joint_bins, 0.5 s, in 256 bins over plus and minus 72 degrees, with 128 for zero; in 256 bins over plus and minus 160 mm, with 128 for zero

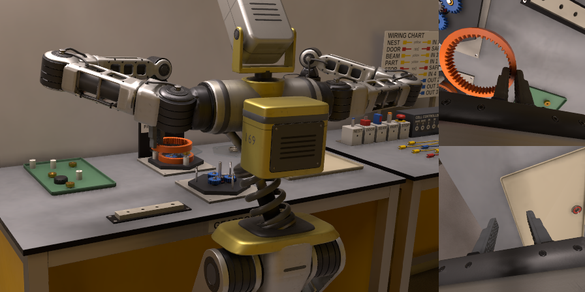R joints 94 82 -77 126 -79 103 -45, 320 -330 1020, 0 0 -100, 100 0 0, 50. L joints 108 49 -98 127 103 -87 91, 332 157 996, 0 0 -100, -23 97 0, 11. Torso joints 397. Base. Camera -1181 732 1409, 86 -44 -25, -44 -89 4

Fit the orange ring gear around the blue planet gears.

128 128 128 128 128 128 128 116 128 128 128 128 128 128 128 0 128 101 131 102
